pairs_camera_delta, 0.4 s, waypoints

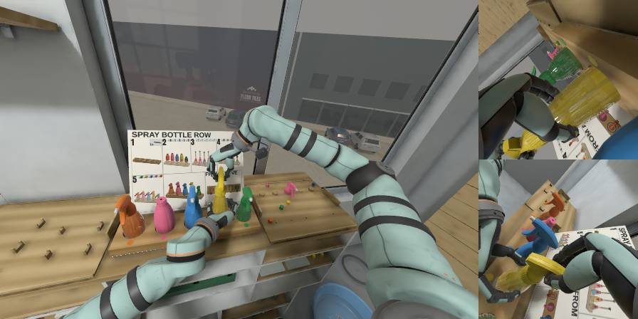R -57 55 483, -9 86 50, -100 -6 -8, 10, tips 12 27 104, 18 49 106, 3 50 104. L -61 144 517, -26 -34 90, -96 3 -26, 43, tips 12 -10 104, 18 -68 106, 3 -63 105. Base. Head -31 19. Camera 489, 10 -87 -49

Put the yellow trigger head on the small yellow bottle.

R: position x=+6 y=+3 z=+2 rotation rx=-2.8 ry=+23.8 rz=+13.1 grip=-10 thumb thumb_x=+4 thumb_y=+16 thumb_z=-5 index index_x=-1 index_y=-13 index_z=-5 middle middle_x=+0 middle_y=-4 middle_z=-2 | L: position x=+0 y=+0 z=+0 grip=-15 thumb thumb_x=+1 thumb_y=-16 thumb_z=-2 index index_x=+0 index_y=+11 index_z=-1 middle middle_x=+0 middle_y=+6 middle_z=-1 | base forward=+0 left=+0 turn_left=+0.0
